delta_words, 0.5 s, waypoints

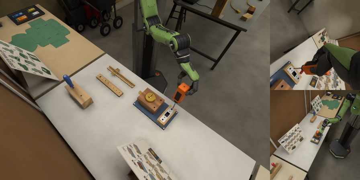R 240 563 372, -25 90 -36, 83 0 -56, 26, tips 17 27 123, 22 60 123, 3 76 126, -12 73 121. Base. Camera 806, 0 84 54, 100 -1 0

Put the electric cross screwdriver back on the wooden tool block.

R left 34 up 27 near 35 cw 7 close 14t497528489i499496499m502481494r501492498 B500500500
